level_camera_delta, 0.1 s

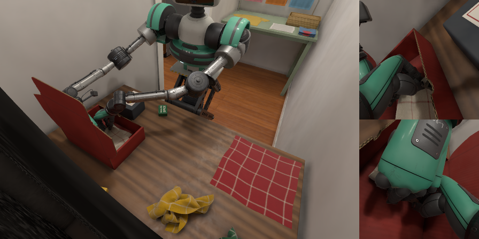R -379 664 536, -10 99 -11, 78 0 -63, 0, tips 17 35 125, 21 51 126, 4 49 125, -12 47 122, -28 50 110. L -332 665 608, -6 99 -13, 93 0 -38, 0, tips 14 -37 125, 21 -51 126, 4 -52 127, -13 -49 123, -27 -49 109. Base. Camera 694, 3 70 71, 100 -4 0

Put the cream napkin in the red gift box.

R500500500t498503498i500502500m500506500r499509501l498507501 L500500500500500500500t502495498i500498500m500497499r500492500l498493501 B500500500
